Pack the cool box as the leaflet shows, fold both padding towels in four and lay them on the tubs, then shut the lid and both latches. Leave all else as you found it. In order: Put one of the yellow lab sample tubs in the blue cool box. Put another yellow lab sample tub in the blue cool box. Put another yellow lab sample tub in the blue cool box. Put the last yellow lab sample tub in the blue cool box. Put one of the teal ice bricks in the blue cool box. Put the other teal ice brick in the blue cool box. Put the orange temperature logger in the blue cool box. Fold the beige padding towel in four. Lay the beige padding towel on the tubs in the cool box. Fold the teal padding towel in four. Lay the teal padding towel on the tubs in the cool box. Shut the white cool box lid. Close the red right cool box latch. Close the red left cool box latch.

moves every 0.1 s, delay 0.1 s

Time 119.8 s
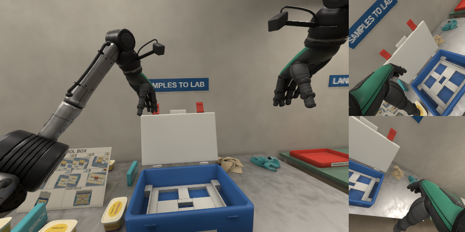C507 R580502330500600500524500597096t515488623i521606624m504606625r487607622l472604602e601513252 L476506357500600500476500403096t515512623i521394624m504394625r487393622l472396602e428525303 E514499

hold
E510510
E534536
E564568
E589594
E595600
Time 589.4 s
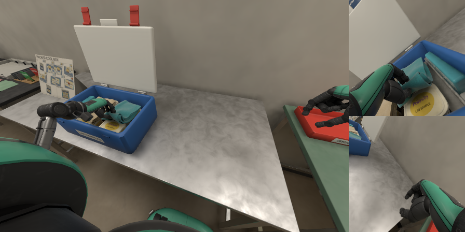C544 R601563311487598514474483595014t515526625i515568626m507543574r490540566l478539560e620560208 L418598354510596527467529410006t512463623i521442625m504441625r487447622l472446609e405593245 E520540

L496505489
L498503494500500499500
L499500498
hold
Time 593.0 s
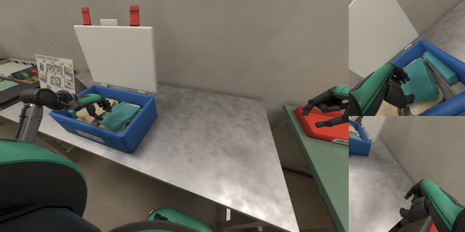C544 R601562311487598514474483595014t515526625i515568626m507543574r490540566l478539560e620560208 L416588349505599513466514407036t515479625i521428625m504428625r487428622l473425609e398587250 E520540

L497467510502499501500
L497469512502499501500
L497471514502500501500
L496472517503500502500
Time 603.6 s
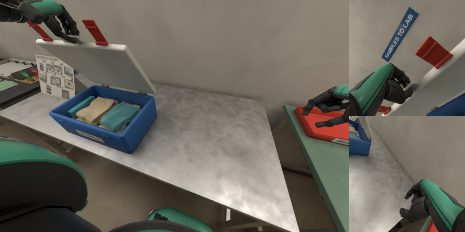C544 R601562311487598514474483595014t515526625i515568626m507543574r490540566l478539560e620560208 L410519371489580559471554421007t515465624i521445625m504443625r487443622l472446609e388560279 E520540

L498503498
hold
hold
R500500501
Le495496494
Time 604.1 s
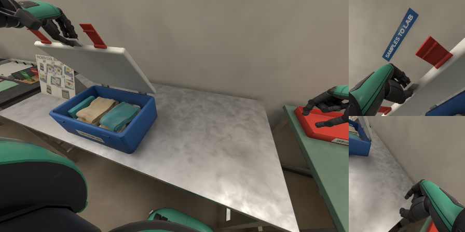C544 R601562311487598514474483595014t515526625i515568626m507543574r490540566l478539560e620560209 L409520369489580559471554421006t516465624i522445626m504443624r487444621l472447609e388563279 E520540

Le489490487
L499501501500500500500e486486483
Le487485484
Le488485485
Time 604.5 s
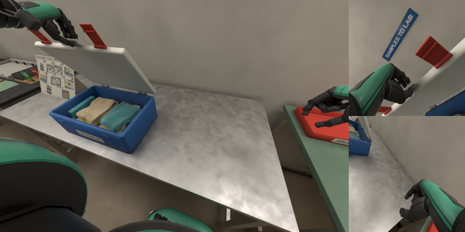C544 R601563311487598514474483595014t515526625i515568626m507543574r490540566l478539560e620560209 L409520369489580559471555421006t516465624i522445626m504443624r487444622l472447609e385560275 E520540

Le490486487
Le491485487
Le492486488
Le493488488
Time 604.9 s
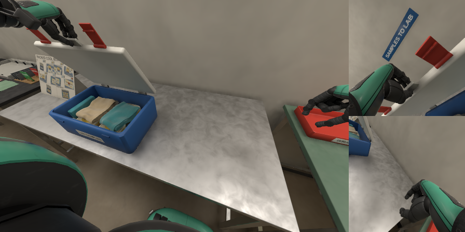C544 R601562311487598514474483595014t515526625i515568626m507543574r490540566l478539560e620560209 L409520369489580559471555421006t516465624i522445626m504443624r487444622l472447609e381554269 E520540

Le494488490
Le495487491
Le495489490
Le496489492
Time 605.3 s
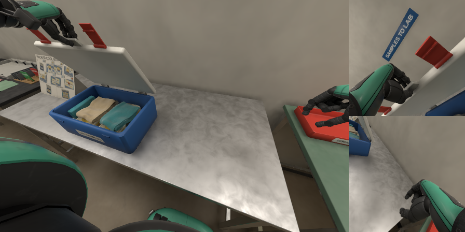C544 R601562311487598514474483595014t515526625i515568626m507543574r490540566l478539560e620560209 L409520369489580559471555421006t516465624i522445626m504443624r487444622l472447609e378549265 E520540

L499501500e497492493
L498503498501500500500t499490497i499507497m500500501r500501500e498499492
L497504494502500499500e499505489
L497506491
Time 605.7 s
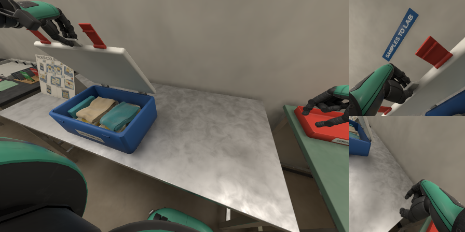C544 R601562311487598514474483595014t515526625i515568626m507543574r490540566l478539560e620560209 L409520369489579560471555422006t516465624i522445626m504443625r487444622l472447609e377546261 E520540

L496507489502500499500m500502499
L495508488503500499500
L495509486503500499500
L494510485503500499500
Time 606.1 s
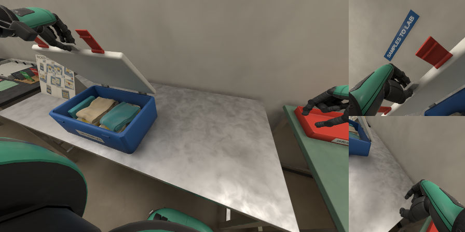C544 R601563311487598514474483595014t515526625i515568626m507543574r490540566l478539560e620560209 L408523365490577562472558423006t515465624i521445626m504443625r487444622l472447609e377551255 E520540

L494511484503500499500
L494511485503500499500
L494513485503500499500m500500499r500502499
L495514484504500499500
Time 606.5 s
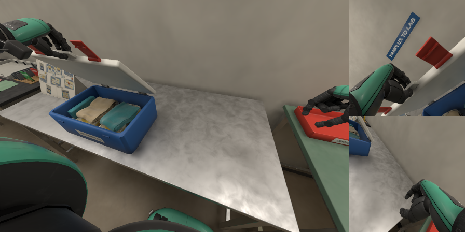C544 R601563311487598514474483595014t515526625i515568626m507543574r490540566l478539560e620560209 L405527358491575566473562426006t515466624i521445626m504444625r487444622l472447609e379558247 E520540

L495516483504500498500
L495517483504500498500m500501500r501500500
L494518483504500498500
L493519483504501499500e517518470
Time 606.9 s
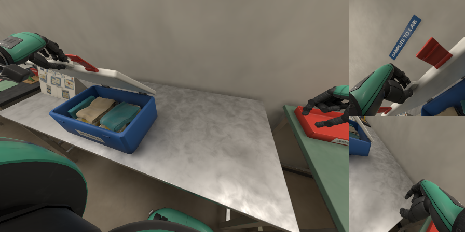C544 R601562311487598514474483595014t515526625i515568626m507543574r490540566l478539560e620560209 L403534352492571570475567430007t515466624i521445626m504444624r487445621l472447609e384567237 E520540

L493520483504501499500e519516469
L495522484504500498500e521516470
L495523484504500498500
L495523485504500498500
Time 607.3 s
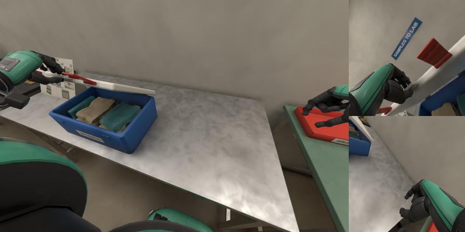C544 R601563311487598514474483595014t515526625i515568626m507543574r490540566l478539560e620560209 L401542345494566575476572435007t515466625i521445625m504444624r488445621l472447609e392575225 E520540

L495523486504500498500
L495525485505500498500
L495525486505500499500
L495524487504500499500
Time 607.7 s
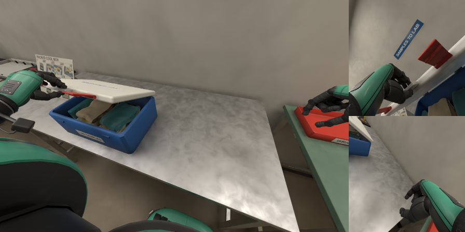C544 R601562311487598514474483595014t515526625i515568626m507543574r490540566l478539560e620560209 L399552339496561579479577440007t515467625i521446625m504444624r488445621l472447609e403581214 E520540

L496523488504501499500
L496523490504501498500
L497523491504500498500
L498523491503500499500
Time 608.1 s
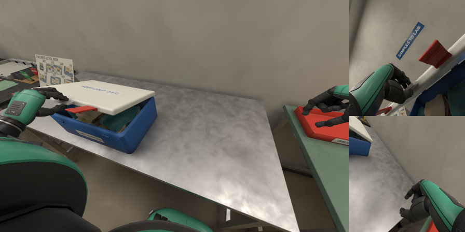C545 R601562311488598514474483595014t515526625i515568626m507543574r490540566l478539560e620560208 L397562334498555583480581445007t516467625i521446625m504445624r488445621l472447609e416587208 E520540

L498522492503500499500e526511498
L497521493503501499500e519506497
L497520493503500499500e515502495
L498519494503500499500e512501495
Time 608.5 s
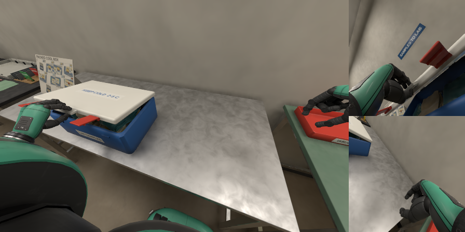C545 R601562311488598514474483595014t515526625i515568626m507543574r490540566l478539560e620560208 L396571331499551586482585450008t516468625i521446625m504445624r488445621l472447609e427592208 E520540

L499518494502500499500e510500495
L499517495502500499500e507499496
L498515495502500500500e506499497
L499513496502500500500e505500498
